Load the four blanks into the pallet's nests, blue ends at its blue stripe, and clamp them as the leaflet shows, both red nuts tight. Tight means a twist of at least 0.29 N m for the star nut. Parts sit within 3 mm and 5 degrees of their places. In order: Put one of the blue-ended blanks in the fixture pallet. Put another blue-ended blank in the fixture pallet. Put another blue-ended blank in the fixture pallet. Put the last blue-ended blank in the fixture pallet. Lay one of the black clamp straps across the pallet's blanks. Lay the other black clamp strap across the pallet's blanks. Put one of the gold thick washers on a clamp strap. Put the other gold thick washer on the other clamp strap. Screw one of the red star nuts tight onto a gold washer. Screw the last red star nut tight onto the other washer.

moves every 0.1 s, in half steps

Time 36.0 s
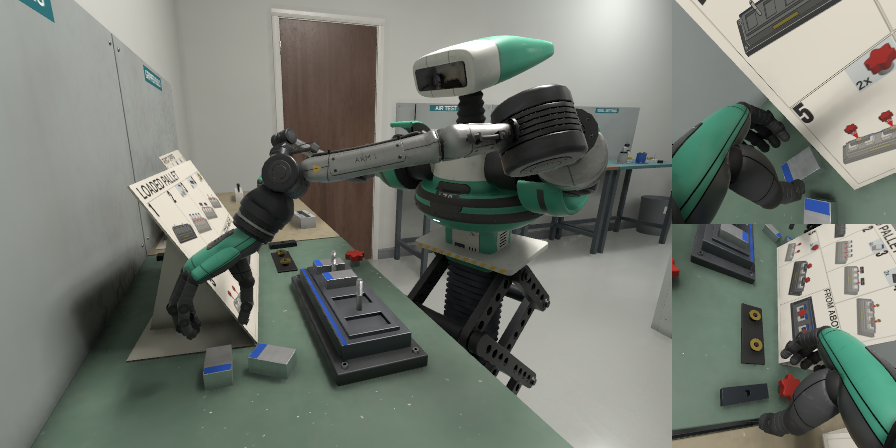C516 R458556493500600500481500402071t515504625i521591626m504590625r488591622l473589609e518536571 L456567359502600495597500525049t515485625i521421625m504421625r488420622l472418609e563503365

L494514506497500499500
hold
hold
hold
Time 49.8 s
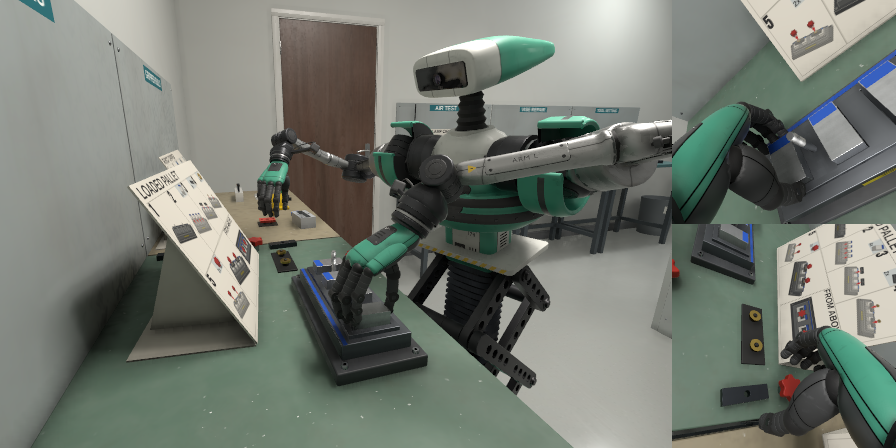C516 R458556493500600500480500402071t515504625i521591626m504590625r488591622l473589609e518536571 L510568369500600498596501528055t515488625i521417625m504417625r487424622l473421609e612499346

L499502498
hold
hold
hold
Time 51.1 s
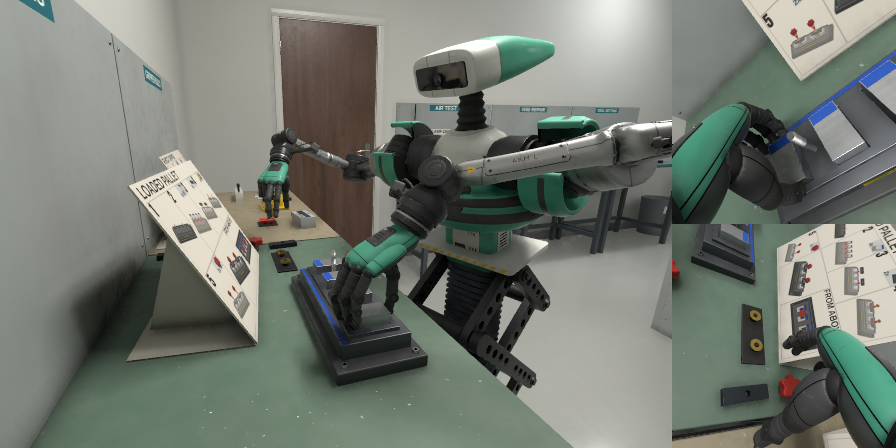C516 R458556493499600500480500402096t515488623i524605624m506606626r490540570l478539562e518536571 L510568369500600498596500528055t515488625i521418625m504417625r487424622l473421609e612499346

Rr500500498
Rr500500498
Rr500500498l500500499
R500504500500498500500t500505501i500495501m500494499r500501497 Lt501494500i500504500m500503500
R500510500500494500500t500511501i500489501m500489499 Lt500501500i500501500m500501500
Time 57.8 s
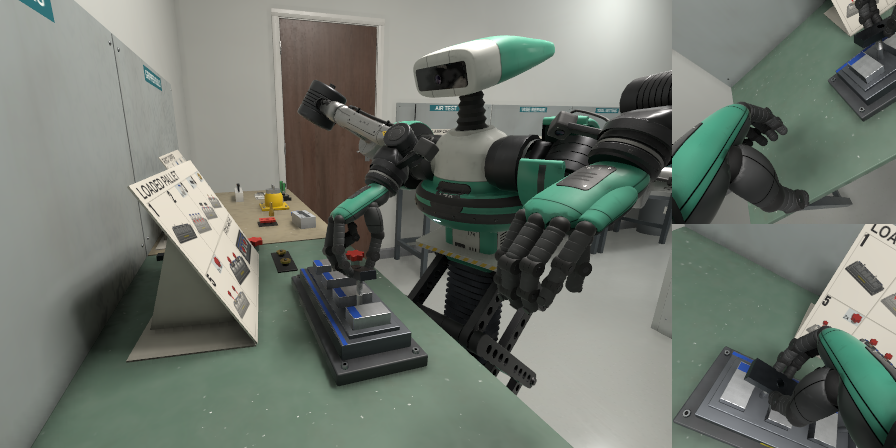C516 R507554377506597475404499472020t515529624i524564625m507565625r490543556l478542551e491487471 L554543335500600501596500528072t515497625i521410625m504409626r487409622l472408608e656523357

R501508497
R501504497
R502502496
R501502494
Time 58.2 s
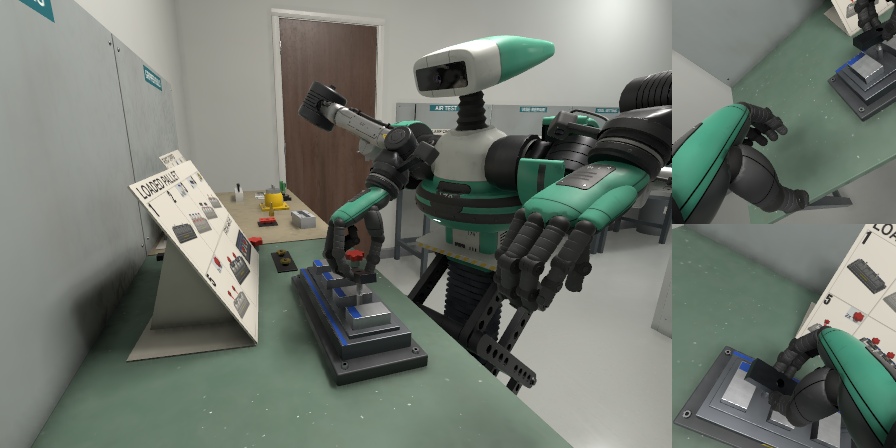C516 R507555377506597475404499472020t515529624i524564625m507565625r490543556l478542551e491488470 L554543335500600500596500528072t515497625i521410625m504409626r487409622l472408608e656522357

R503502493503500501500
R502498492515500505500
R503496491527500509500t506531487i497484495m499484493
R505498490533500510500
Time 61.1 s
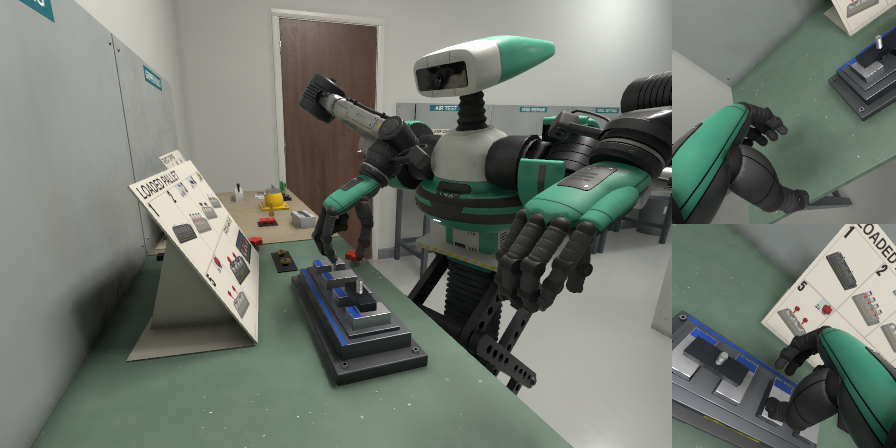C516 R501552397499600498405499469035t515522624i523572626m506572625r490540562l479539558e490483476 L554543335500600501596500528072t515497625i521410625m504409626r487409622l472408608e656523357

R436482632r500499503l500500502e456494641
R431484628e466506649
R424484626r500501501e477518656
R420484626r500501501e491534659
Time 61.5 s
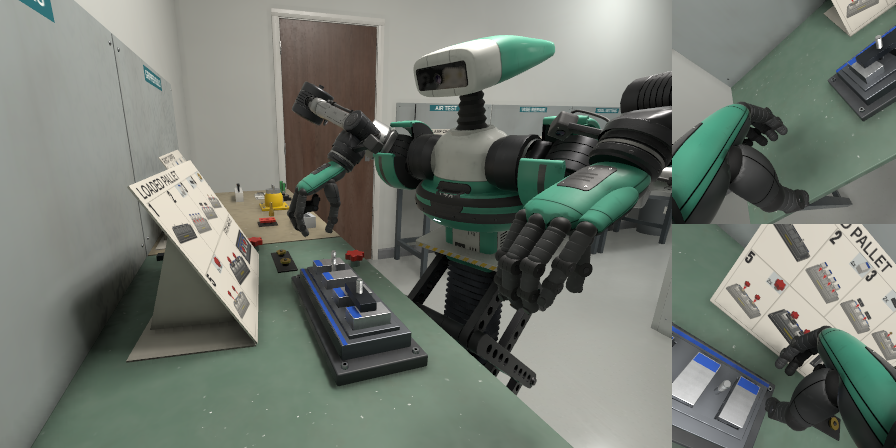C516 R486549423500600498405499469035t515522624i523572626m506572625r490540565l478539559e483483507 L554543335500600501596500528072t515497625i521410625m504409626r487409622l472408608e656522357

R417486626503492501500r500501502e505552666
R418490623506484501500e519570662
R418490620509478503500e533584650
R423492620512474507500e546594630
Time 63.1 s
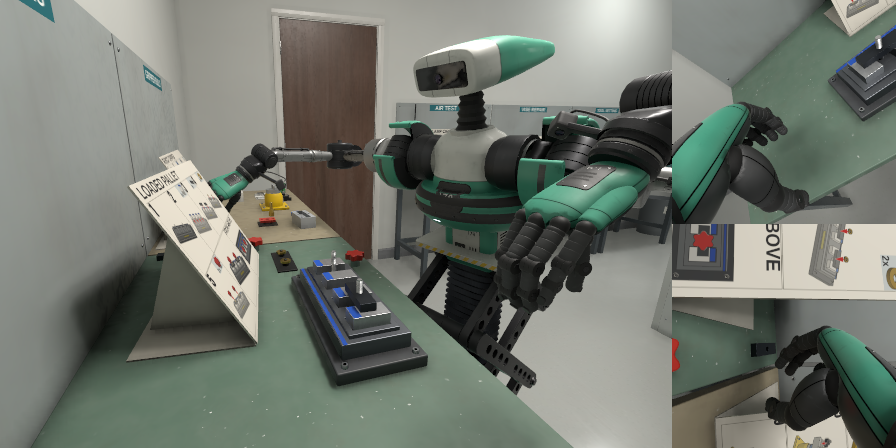C516 R410561487446582519457493410035t515522624i523572626m506572625r490540566l478539559e503524564 L554543335500600500596500528072t515497625i521410625m504409626r487409622l472408608e656523357

R392548451500478507500
R409540452499484506500
R438532464
R465526475
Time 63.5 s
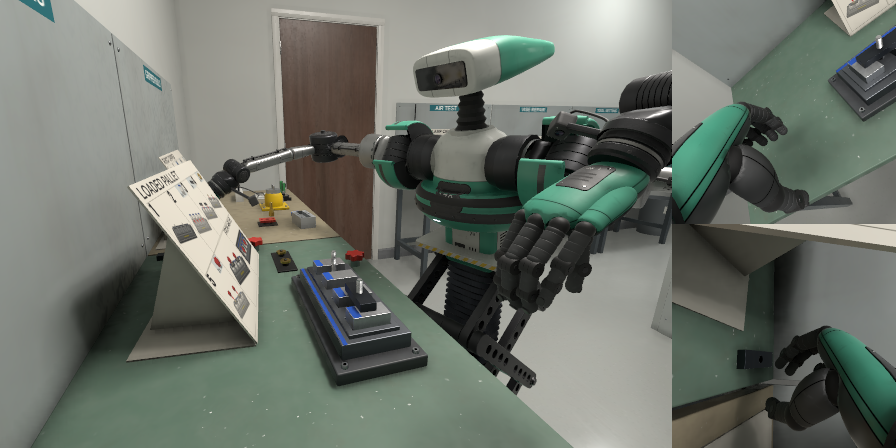C516 R393569479443581515465493406035t515522624i523572626m506572625r490540566l478539559e489515551 L554543335500600501596500528072t515497625i521410625m504409626r487409622l472408608e656523357

R484514487
hold
hold
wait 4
R501498497
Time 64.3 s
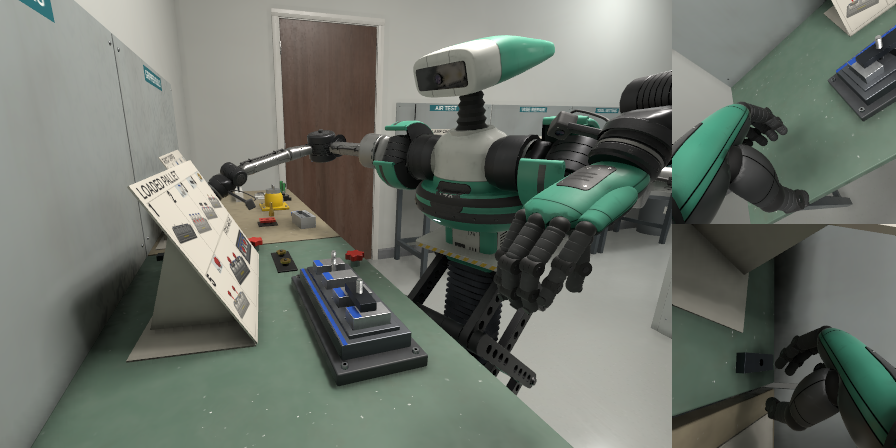C516 R392570478443581514466492406035t515522624i523572626m506572625r490540566l478539559e488514548 L554543335500600501596500528072t515497625i521410625m504409626r487409622l472408608e656523357

hold
hold
hold
R494514499
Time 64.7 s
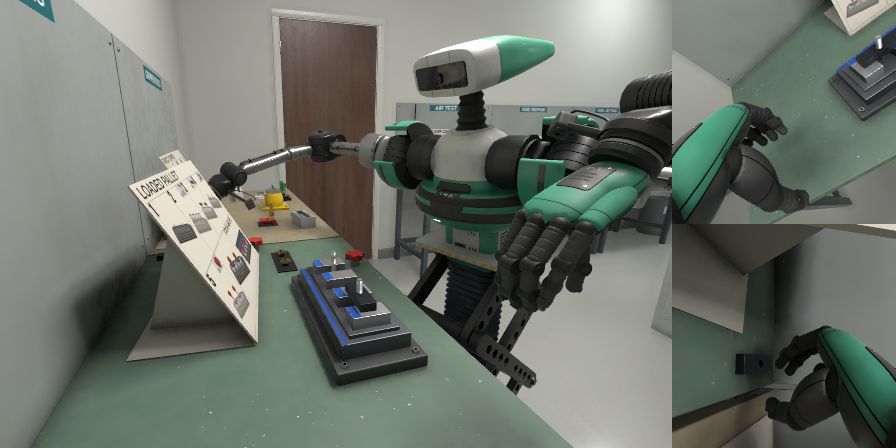C516 R392570478443581514466492406035t515522624i523572626m506572625r490540566l478539559e487514548 L554543335500600501596500528072t515497625i521410625m504409626r487409622l472408608e656523357

R488530496e490512485
R488536496
R491530497
R496518498
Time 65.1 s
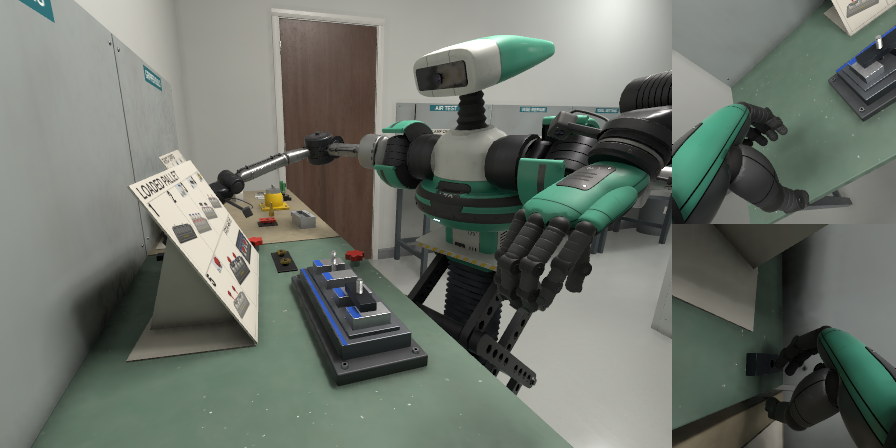C516 R389576477443581514466492406035t515522624i523572626m506572625r490540566l478539559e485516545 L554543335500600501596500528072t515497625i521410625m504409626r487409622l472408608e656522357

R500512500
hold
hold
hold
Ri501501500
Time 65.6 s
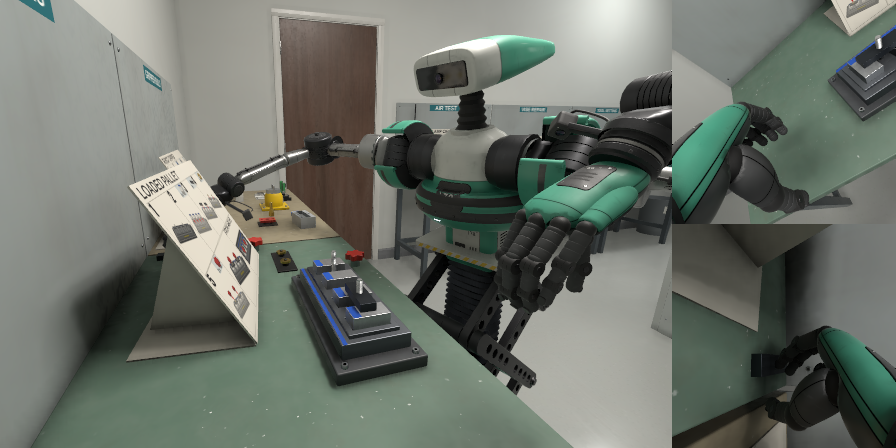C516 R389577477442581514466492406035t515522624i523572625m506572625r490540566l478539559e485516545 L554543335500600501596500528072t515497625i521410625m504409626r487409622l472408608e656522357

R507502503
R513502506
R527502509
R539502513502498499500
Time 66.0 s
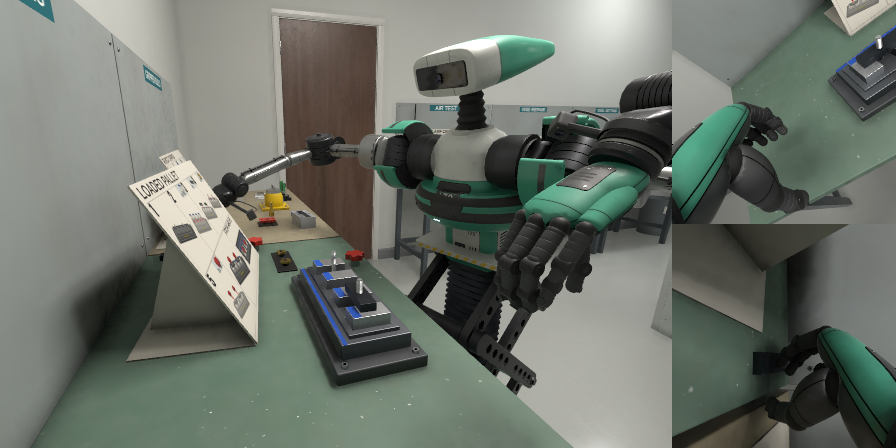C516 R393578478442580514466492406036t515522624i523574625m506572625r490540566l478539559e487517548 L554543335500600501596500528072t515497625i521410625m504409626r487409622l472408608e656522357

R551502519i501499500
R555502522
R559504524i501498500
R560504523
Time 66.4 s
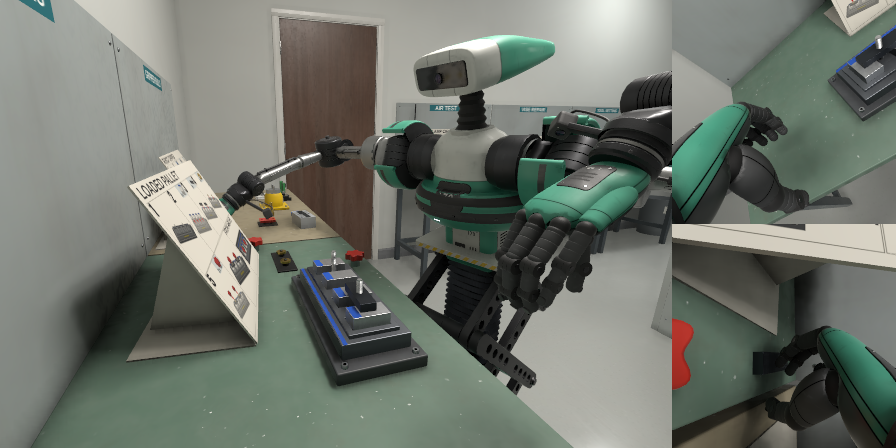C516 R404577482442580514466492406036t515522624i524574625m506572625r490540566l478539559e494520556 L554543335500600501596500528072t515497625i521410625m504409626r487409622l472408608e656522357

R556504521i501497500
R550504518
R538504514
R525504510
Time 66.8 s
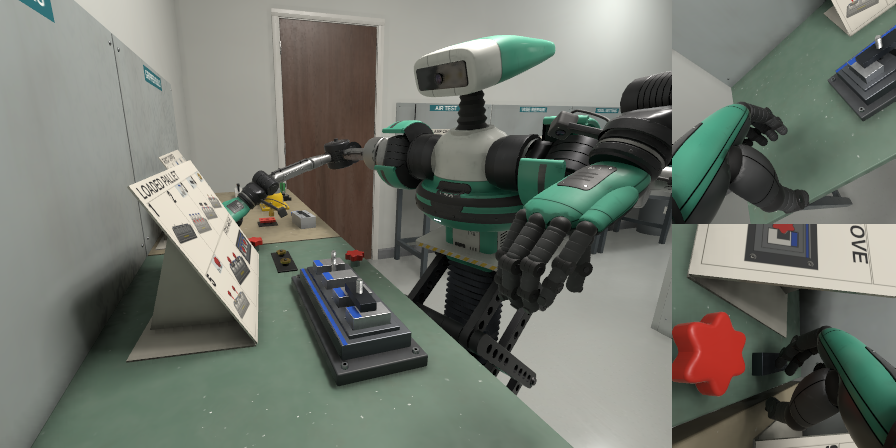C516 R413577486442580514466492406036t515522624i524572626m506572625r490540566l478539559e502522563 L555543335500600501596500528072t515497625i521410625m504409626r487409622l472408608e656522357

R513504506
Ri500498499
hold
hold
R503490501501494497500
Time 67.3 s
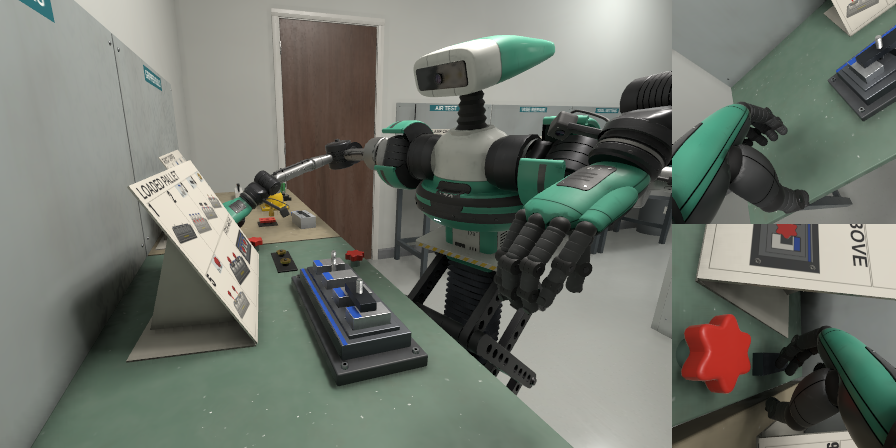C516 R414578486442580514466492406036t515522624i524572625m506572625r490540566l478539559e503523564 L554543335500600501596500528072t515497625i521410625m504409626r487409622l472408608e656522357

R502478499501484494500i500497500
R498474497500474486500i500499500
R497482495498468475500i500501500
R495488492498462468500
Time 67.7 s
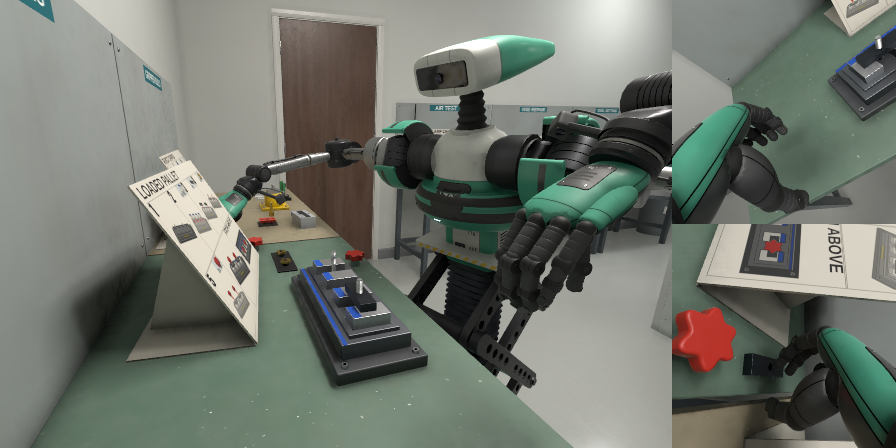C516 R414574485452587503484495401035t515522624i524571625m506572625r490540566l478539559e502522563 L554543335500600501596500528072t515497625i521410625m504409626r487409622l472408608e656522357

R491490489503454457500
R490488485507448448500
R492486481507448452500
R495488482508454464500
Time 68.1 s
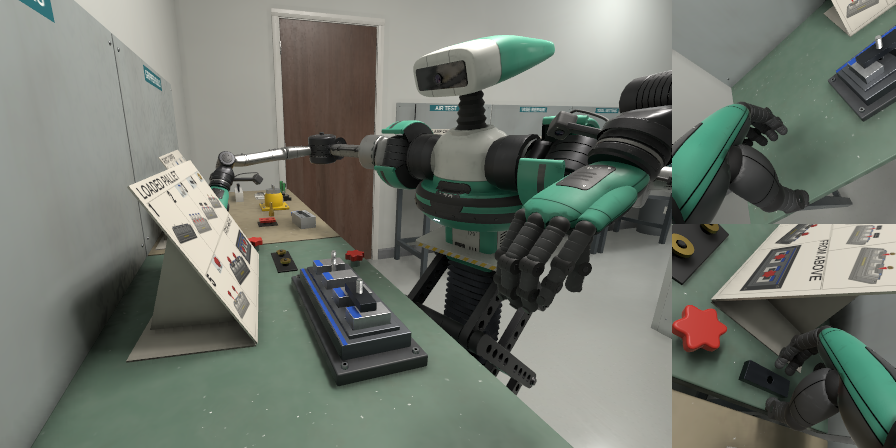C516 R414572482482598495519499402035t515522624i524572625m506572625r490540566l478539559e488517549 L554543335500600500596500528072t515497625i521410625m504409626r487409622l472408608e656522357

R499490484506466480500
R500492486505480492500
R500496493502490499500
hold
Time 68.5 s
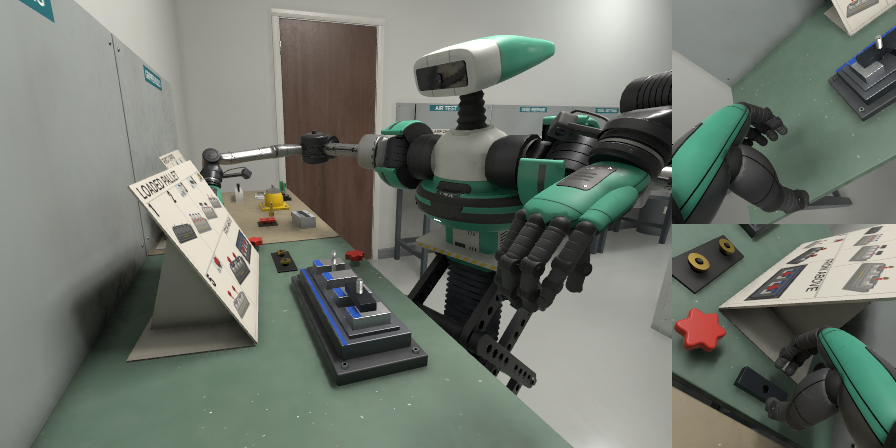C516 R414571479488599495532499405035t515522624i524572625m506572625r490540566l478539559e482515539 L554543335500600501596500528072t515497625i521410625m504409626r487409622l472408608e656522357

hold
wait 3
R499500503
hold
hold
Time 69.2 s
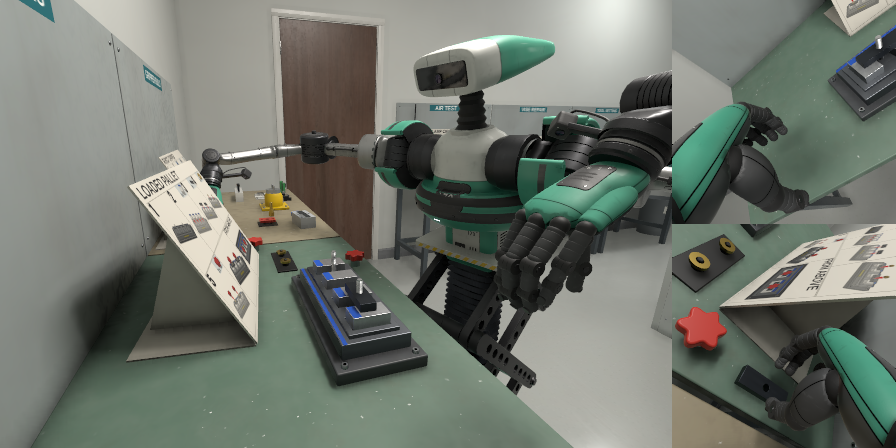C516 R414571480488599496532500405035t515522624i524572625m506572625r490540566l478539559e482515539 L554543335500600501596500528072t515497625i521410625m504409626r487409622l472408608e656522357

hold
R506504501
R507508500502500499500
R506518501
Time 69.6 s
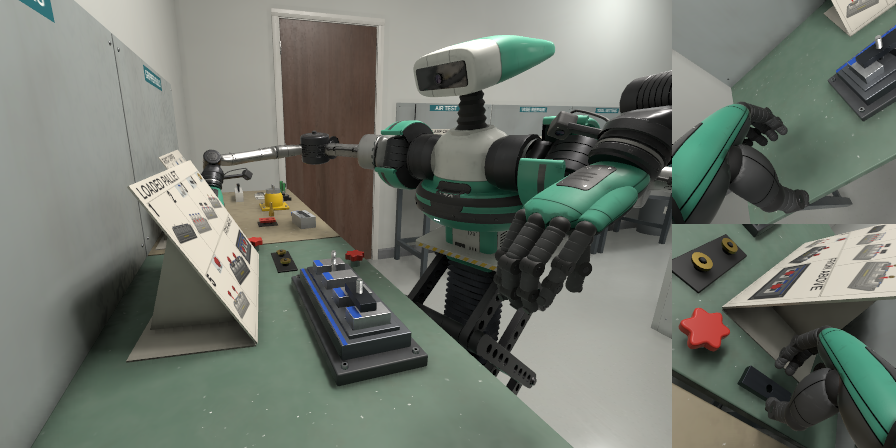C516 R414572480489599496532500405035t515522624i524572625m506572625r490540566l478539559e482516540 L554543335500600501596500528072t515497625i521410625m504409626r487409622l472408608e656522357

R502528499e502500499
R500534500e497502495
R500530500
R501522502
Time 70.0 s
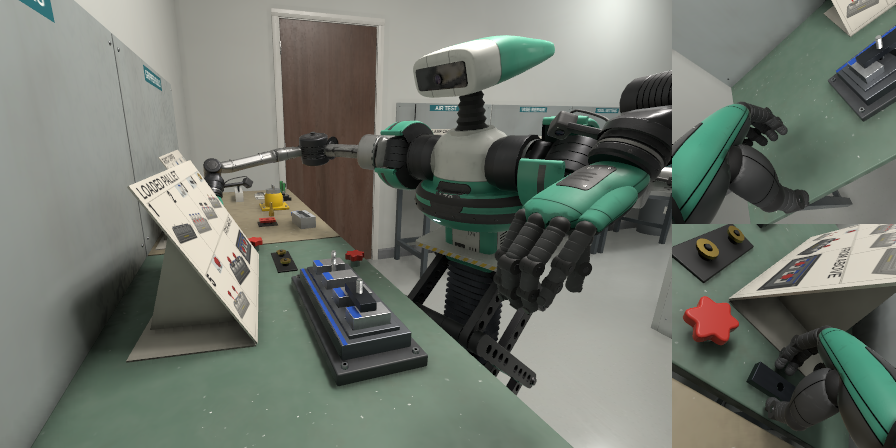C516 R414579480489599496532500405035t515522624i524572625m506572625r490540566l478539559e482516539 L554543335500600501596500528072t515497625i521410625m504409626r487409622l472408608e656523357

R501514502t500502500i500499500m500498500
R500506500t500507500i500493500m500492500
R500502500t500511500i500490500m500489500
Rt500507500i500493500m500496500
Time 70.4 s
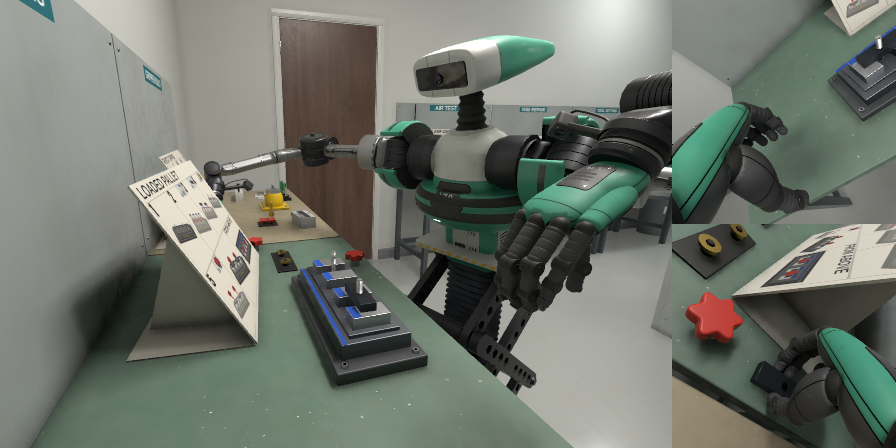C516 R415580480489599496532500405023t515527624i524565625m506565626r490540566l478539559e482517539 L554543335500600501596500528072t515497625i521410625m504409626r487409622l472408608e656523357

Rt500506499i499500500m500498499r500500499l501500499
Rt502518494i498495498m500493496r500500497l501500498
Rt503530487i498488495m499486493l501500497
Rt503530487i498486495m499485493r500500497
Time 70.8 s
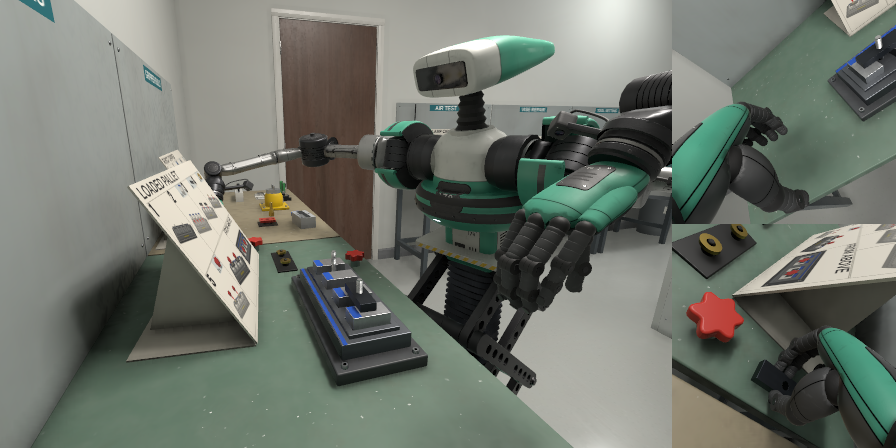C516 R415580480489599496532500405020t515531623i524566625m506566625r490540564l479540557e482517539 L554543335500600501596500528072t515497625i521410625m504409626r487409622l472408608e656523357

R501494502t503531487i498483495m499482493r500500497l500500498
R502474513i498483495r500500497l500500498
R506448527r500500497l500500498
R523422547r500500497l501501498
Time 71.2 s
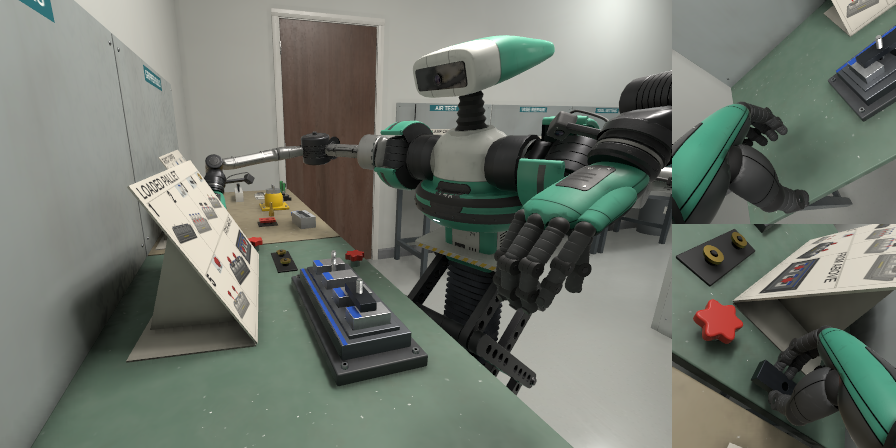C516 R415574484489599496532500405020t515530624i524565625m505565625r490540560l479540555e483516541 L554543335500600501596500528072t515497625i521410625m504409626r487409622l472408608e656523357

R546412556500504500500
R578420535500518500500m500483492r500501497l500501498
R601440501501534497500
R610458464501544494500
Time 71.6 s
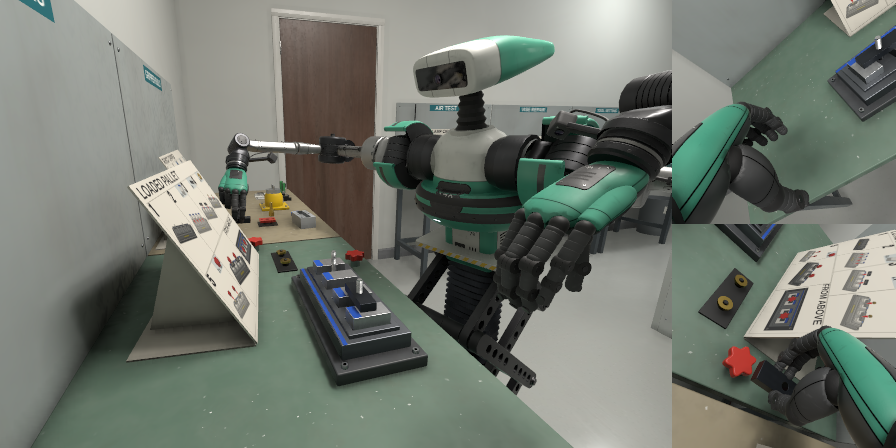C516 R432559489489599499516500401020t515530624i524565625m506565625r490541557l479541552e496518558 L554543335500600501596500528072t515497625i521410625m504409626r487409622l472408608e656522357

R607472437500548493500r499501499l500501498
R598482420499552491500
R590486415498556489500
R584486412497558488500r500501499
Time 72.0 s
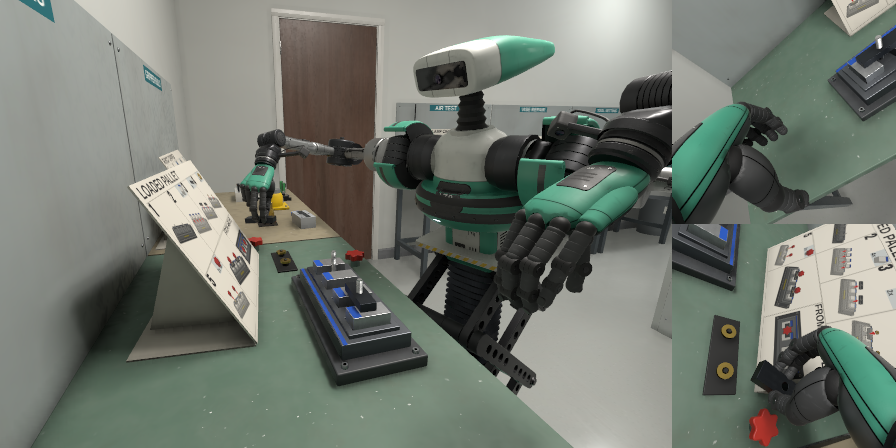C516 R452556473494600502478501402020t515530624i524565625m506565625r490542557l478542551e503521564 L554543335500600501596500528072t515497625i521410625m504409626r487409622l472408608e656523357

R580486410496558486500
R576488405493560485500
R573488403491560487500
R570486402490560488500e439460439 Le502500499
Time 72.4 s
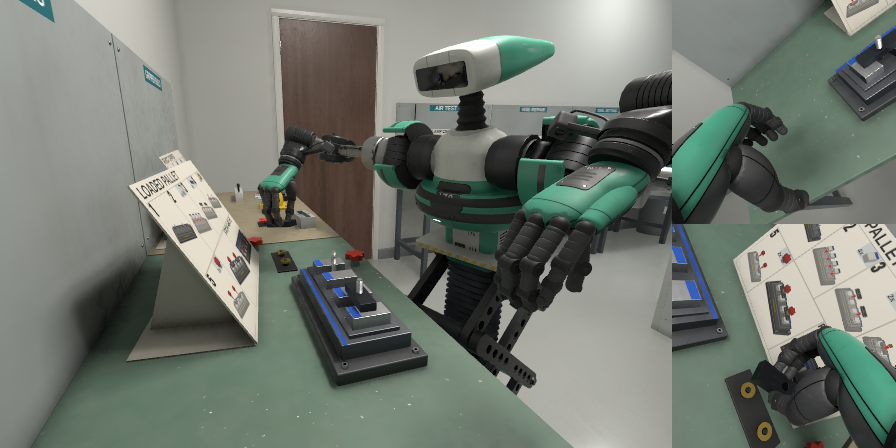C516 R467554453503600497440500420020t515530624i524565625m506565625r490542556l478542551e497518559 L554543335500600501596500528072t515497625i521410625m504409626r487409622l472408608e656522357

R569486400491558489500e434446417
R568486399491558494500e427434392
R569488398493556493500e432432366
R569484393492552495500e443434343
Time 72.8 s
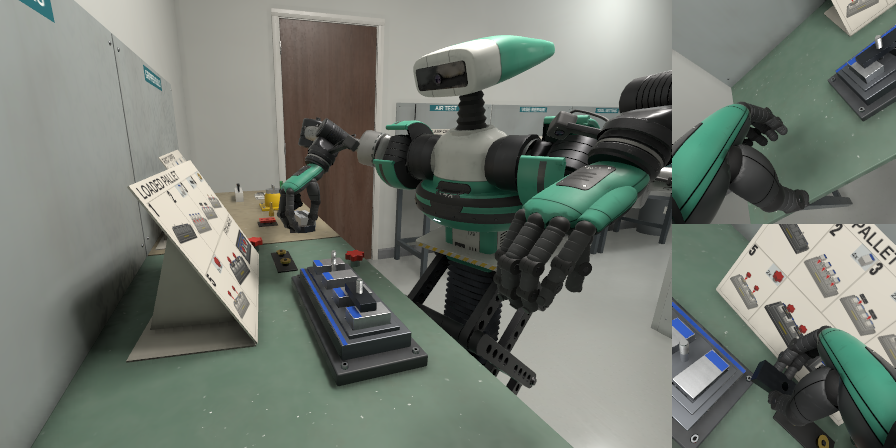C516 R482551432506599490413500450020t515530624i524565625m506565625r490542556l478542551e482505537 L554543335500600500596500528072t515497625i521410625m504409626r487409622l472408608e656523357

R568486391496546498500e461438327
R564492401497534499500e483450339
R559494414497522499500e501464366
R546502442498512501500e505482409
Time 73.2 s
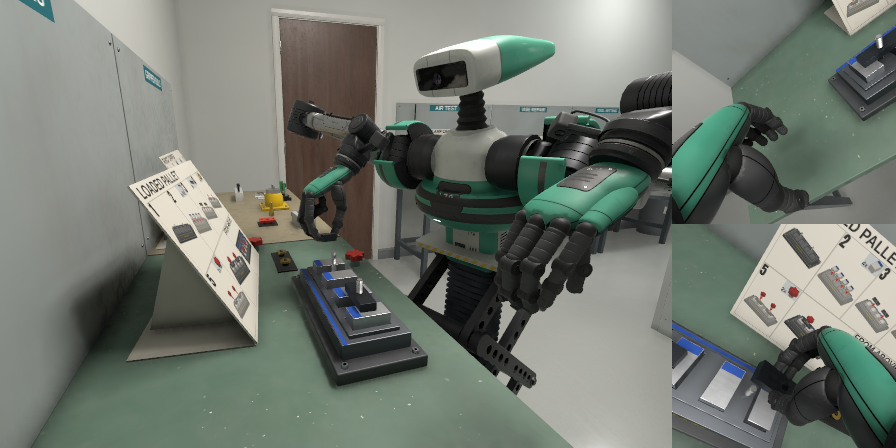C516 R494550412504599486405499470020t515530624i524565625m506565625r490542556l478542551e478495505 L554543335500600501596500528072t515497625i521410625m504409626r487409622l472408608e656523357

R530508466500504500500e504494445
R515508486e502498477
hold
hold
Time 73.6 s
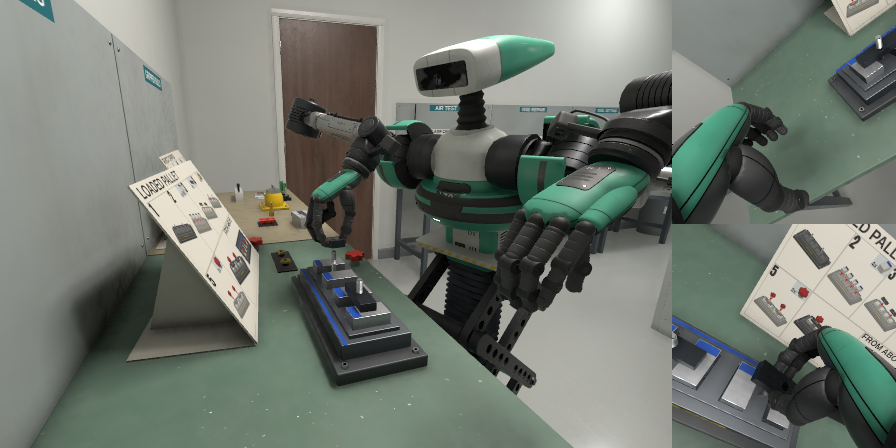C516 R497551409504599487404500471020t515530624i524565625m506565625r490542556l478542551e478494497 L554543335500600500596500528072t515497625i521410625m504409626r487409622l472408608e656523357

hold
R501504502498498501500
R503512501
R503514501499498503500
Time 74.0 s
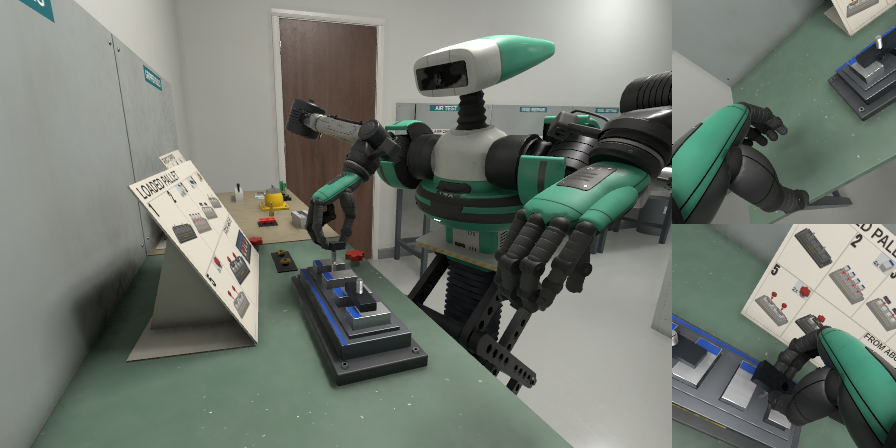C516 R497553409503599486405499470020t515530624i524565625m506565625r490542556l478542551e478494498 L554543335500600501596500528072t515497625i521410625m504409626r487409622l472408608e656523357

R502508499
R502502496500500500500
R501500494
R501502494
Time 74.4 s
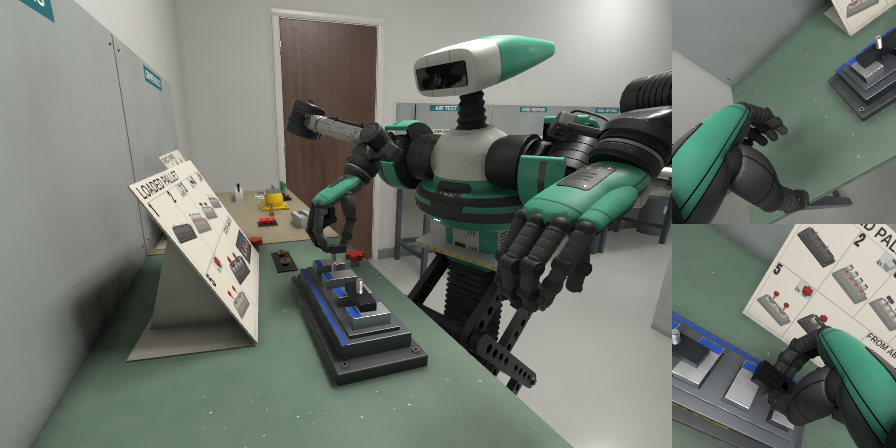C516 R497554408503599486405498470020t515530624i524565625m506565625r490542556l478542551e478495496 L554543335500600501596500528072t515497625i521410625m504409626r487409622l472408608e656523357

R501502494503500501500
R503500493515500505500
R503500491527500509500
R505502490534500511500
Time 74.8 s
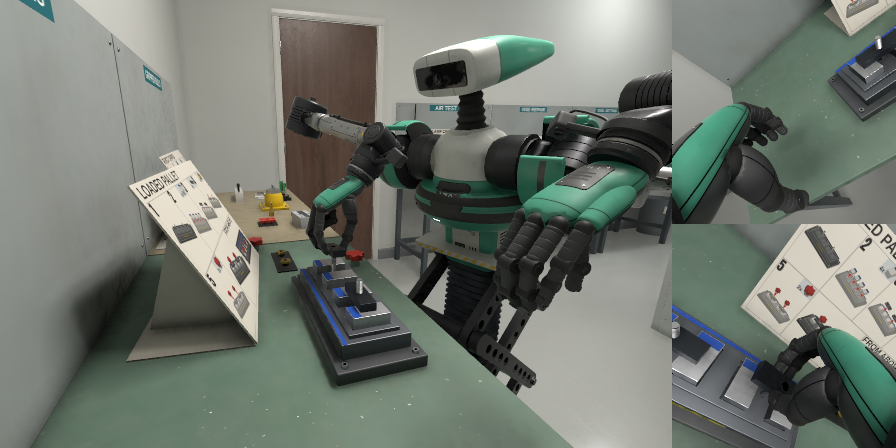C516 R498555407499600499405499470020t515530624i524565625m506565625r490542556l478542551e480494490 L554543335500600500596500528072t515497625i521410625m504409626r487409622l472408608e656523357

R506502491531500511500
R504500495519500507500
hold
hold
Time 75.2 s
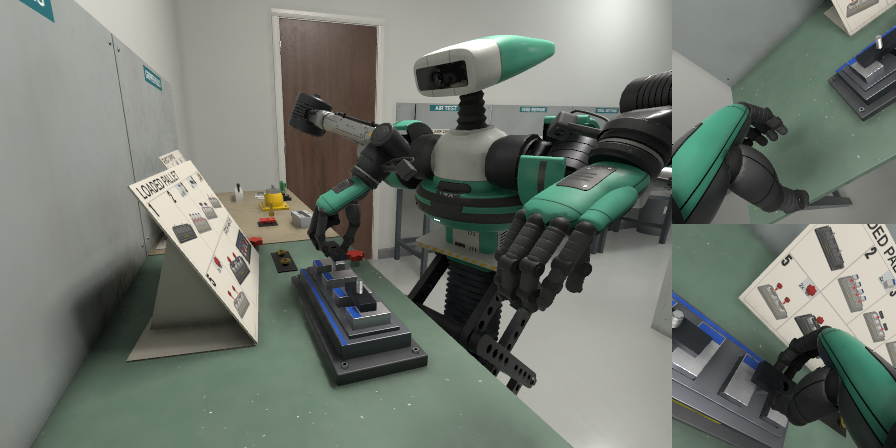C516 R498555407495599511405499470020t515530624i524565625m506565625r490542556l478542551e483492483 L554543335500600501596500528072t515497625i521410625m504409626r487409622l472408608e656523357

R500498500500500500500
R500500500i498485495r500501500
R500514500t503530488e501502497
R501526502e499506496
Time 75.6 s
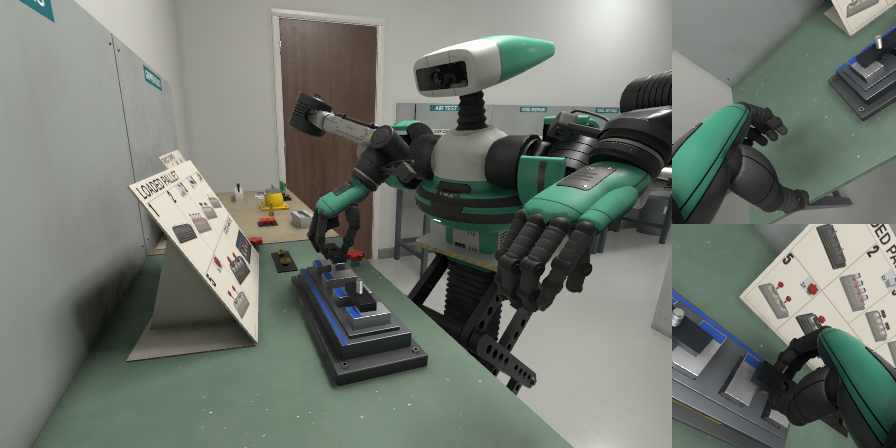C516 R498557407495599511405499470020t515530624i524565625m506565625r490543556l478542551e483492482 L554543335500600501596500528072t515497625i521410625m504409626r487409622l472408608e656523357

R501530502e498510494
R500524500e498510494
R500518500e500508493
R501512502t502523492i498489497m500488495e501504494
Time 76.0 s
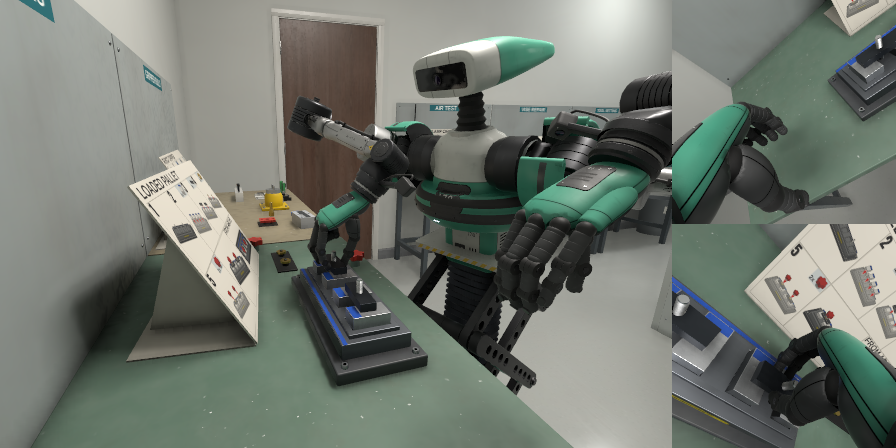C516 R498562407495599511405499470020t515530624i524565625m506565625r490543556l478542551e482494481 L554543335500600501596500528072t515497625i521410625m504409626r487409622l472408608e656523357

R500504500t500508498i499496499m500496499
R500502500t500499500i500501500m500501500
Rt500499500i500501500
Rt500499500i500502500m500502500
Rt500498500i500502500m500502500
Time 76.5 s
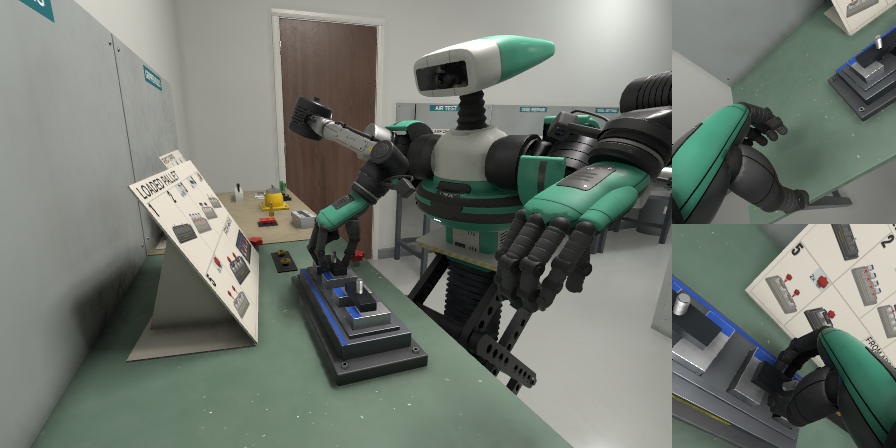C516 R498563407495599511405499470025t515527624i524567625m506567626r490543556l478542551e482494481 L554543335500600501596500528072t515497625i521410625m504409626r487409622l472408608e656523357

Rt500497500i500503500m500503500
Ri501503500
R499496503t500497500i501504500m500502500
R497474507t500496500i500507500m500503500r500500503l500499501
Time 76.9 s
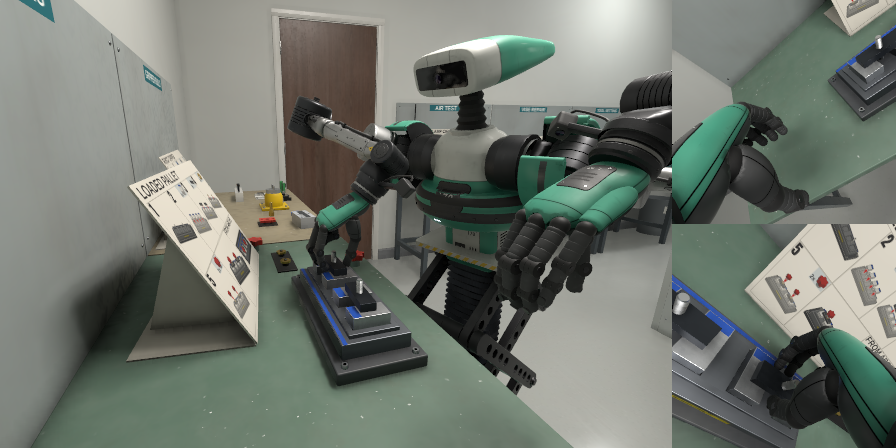C516 R498562407495599511405499470031t515524624i525571625m506570626r490543556l478542551e482494481 L554543335500600501596500528072t515497625i521410625m504409626r487409622l472408608e656523357

R491454515500498500500i500505500r500498506l500498505
R471460547500484500500i499501500r500498504l500498504
R452480584499470498500r500498506l501499506
R442498605498456497500i500498500r500499505e477520677
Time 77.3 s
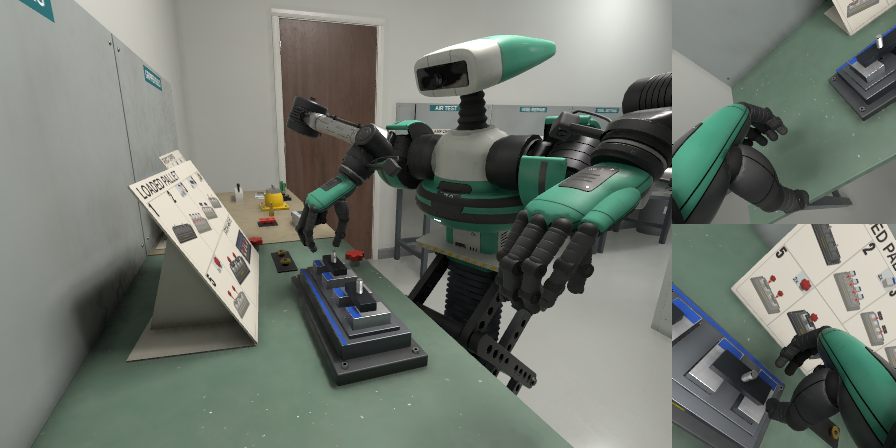C516 R491556419494599509410499456036t514521624i524573625m506572626r490541563l479539556e479493497 L555543335500600501596500528072t515497625i521410625m504409626r487409622l472408608e656523357

R440506606495448496500l501500504e496542696
R442508602494444494500l500500502e521564701
R444510601493442493500e551582699
R444514601495442492500
